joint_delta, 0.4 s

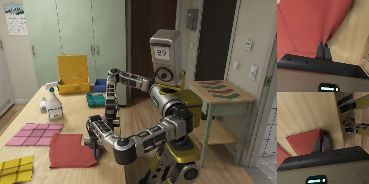R joints 101 38 -112 123 -93 72 6, 353 -122 16, 3 0 -100, -98 21 -3, 7. L joints 82 24 -89 96 81 -87 -44, 441 58 15, 3 -1 -100, -90 43 -3, 4. Torso joints 423. Base. Camera 415 982 746, -19 -91 -37, -98 20 1

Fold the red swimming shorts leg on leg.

R505504509512526509504501 L504505505517517482510497 B500500500
